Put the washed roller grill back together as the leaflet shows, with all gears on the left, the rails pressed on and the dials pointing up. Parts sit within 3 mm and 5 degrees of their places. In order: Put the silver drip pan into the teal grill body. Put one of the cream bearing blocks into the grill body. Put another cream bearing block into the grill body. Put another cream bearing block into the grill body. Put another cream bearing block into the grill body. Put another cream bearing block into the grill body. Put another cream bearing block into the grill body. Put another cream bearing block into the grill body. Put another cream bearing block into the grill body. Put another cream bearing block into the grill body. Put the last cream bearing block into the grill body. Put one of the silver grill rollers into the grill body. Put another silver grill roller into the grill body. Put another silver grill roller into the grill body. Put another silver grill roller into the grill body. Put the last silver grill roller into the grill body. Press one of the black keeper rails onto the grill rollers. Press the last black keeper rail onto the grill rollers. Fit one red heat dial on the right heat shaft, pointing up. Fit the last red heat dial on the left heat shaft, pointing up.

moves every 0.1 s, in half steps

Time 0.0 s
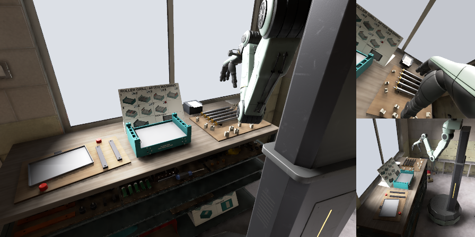C527 R570575512500600500473500596115t519487648i527625649m505626650r484626645e576586433

hold
B500500501
B500500504
B500500509
B500500514
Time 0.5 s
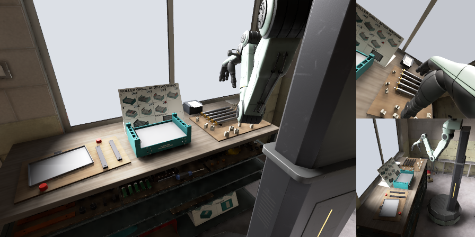C527 R568575512500600500472500596115t519487648i527625649m505626650r484626645e575586433

B500500519
B500500523
R498500499 B500500527
B500500531
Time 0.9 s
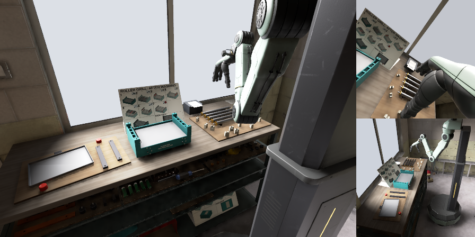C527 R557575511500600500465500594115t519487648i527625649m505626650r484626645e571586433

B500500535
B500500538
B500500542
B500500546
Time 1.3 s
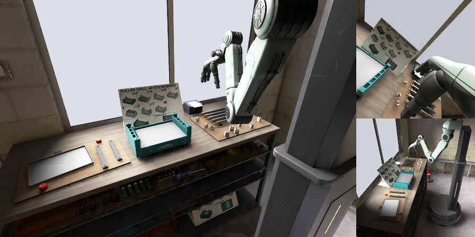C527 R540575508500600500454500589115t519487648i527625649m505626650r484626645e563586432

R497500500 B500500549
B500500552
B500500555
B500500557
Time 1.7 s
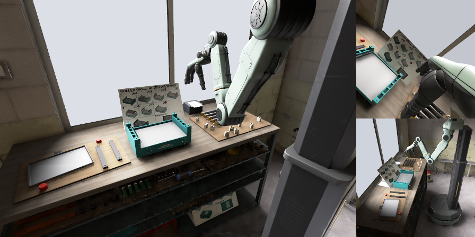C527 R518575500500600500441500580115t519487648i527625649m505626650r484626645e552586429

B500500559
B500500562
B500500564
B500500566
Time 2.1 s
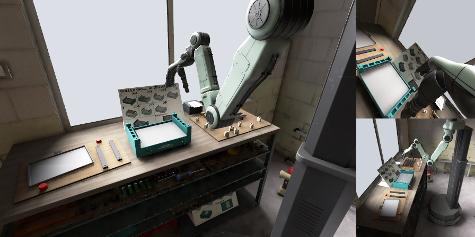C527 R493575487500600500426500568115t519487648i527625649m505626650r484626645e541586423

B500500567
B500500568
B500500569
B500500569
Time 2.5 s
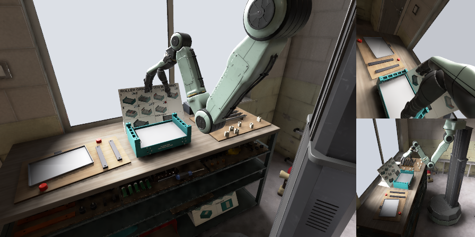C527 R469575467500600500414500550115t519487648i527625649m505626650r484626645e529586415

B500500569
B500500569
B500500569
B500500568
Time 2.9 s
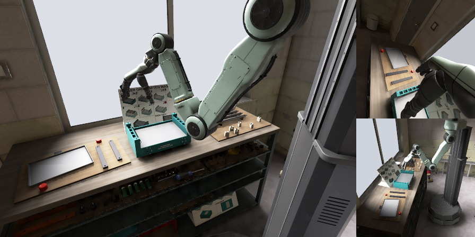C527 R450575442500600500405500531115t519487648i527625649m505626650r484626645e520586404

B500500567
B500500566
B500500565
B500500563
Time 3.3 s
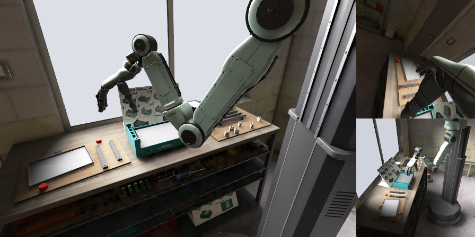C527 R437575414500600500401500510115t519487648i527625649m505626650r484626645e513586392

B500500561
B500500558
B500500555
B500500553
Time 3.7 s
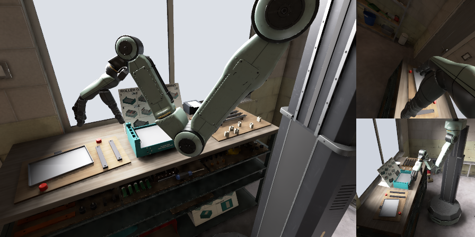C527 R431575388500600500400500492115t519487648i527625649m505626650r484626645e510586380

B500500550
B500500547
B500500543
B500500540
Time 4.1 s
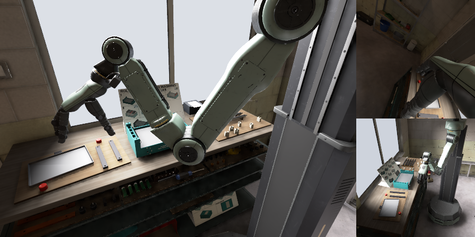C527 R429575367500600500403500477115t519487648i527625649m505626650r484626645e508586370

B500500536
B500500532
B500500528
R501500503 B500500523
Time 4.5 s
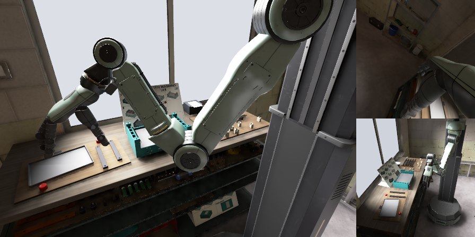C527 R430575352500600500405500467115t519487648i527625649m505626650r484626645e508586363

B500500519
B500500515
R499498502 B500500511
B500500506
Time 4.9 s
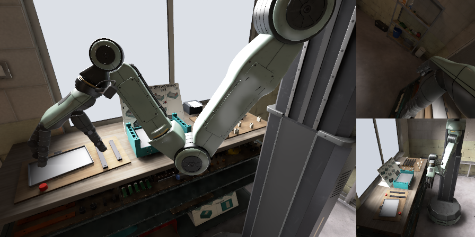C527 R430575345500600500407500463115t519487648i527625649m505626650r484626645e508586360

R500500500
hold
hold
hold
B503500500
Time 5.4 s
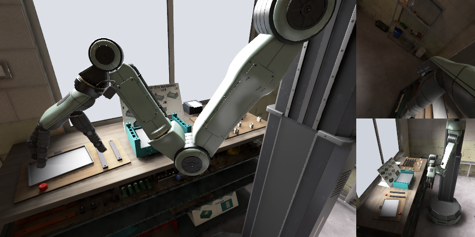C527 R431575345500600500407500462115t519487648i527625649m505626650r484626645e508586360

B509500500
B516500500
B524500500
B531500500
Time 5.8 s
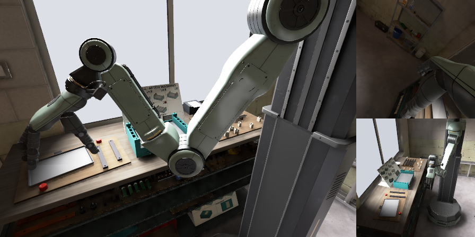C527 R425575342500600500407500462115t519487648i527625649m505626650r484626645e502586357

B537500499
B544500499
B549500499
B553500499
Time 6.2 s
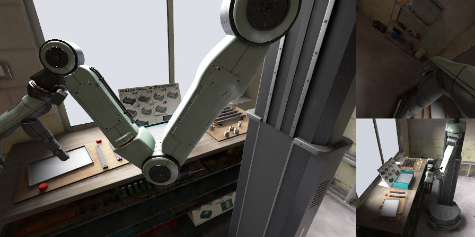C527 R407575335500600500407500463115t519487648i527625649m505626650r484626645e484586350

B557500499
B559500499
B561500499
B561500499
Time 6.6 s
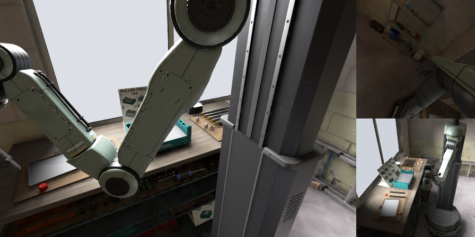C527 R382575325500600500407500463115t519487648i527625649m505626650r484626645e460586340

B561500500
B559500500
B557500499
B554500499
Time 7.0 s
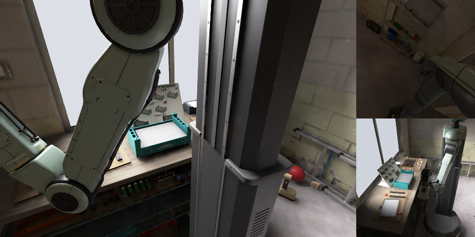C527 R358575314500600500407500463115t519487648i527625649m505626650r484626645e436586330

B550500499
B544500499
B538500500
B532500500
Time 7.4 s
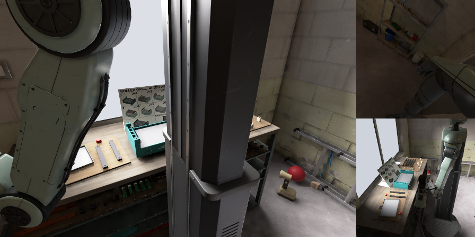C527 R339576307500600500407500463115t519487648i527625649m505626650r484626645e417586322

B525500500
B518500500
B510500500
B503500499
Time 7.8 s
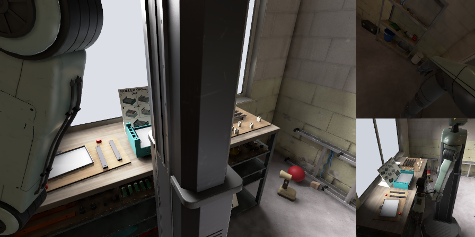C527 R331576304500600500407500463115t519487648i527625649m505626650r484626645e409586319

B500500496
B500500492
B500500487
B500500481
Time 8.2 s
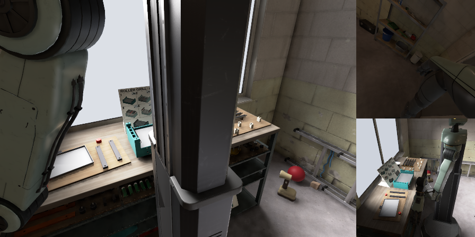C527 R331575307500600500406500465115t519487648i527625649m505626650r484626645e409586320

B500500476
R500500503 B500500472
B499500468
B499500464
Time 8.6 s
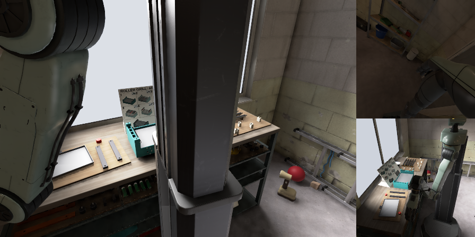C527 R330575320500600500404500474115t519487648i527625649m505626650r484626645e409586326

B500500460
B501500455
B500500452
B500500448
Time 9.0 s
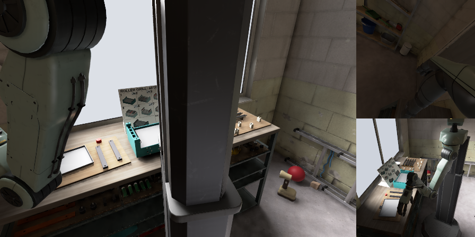C527 R330576340500600500401500487115t519487648i527625649m505626650r484626645e410586335

R502498501 B500500445
B500500443
B500500440
B500500437
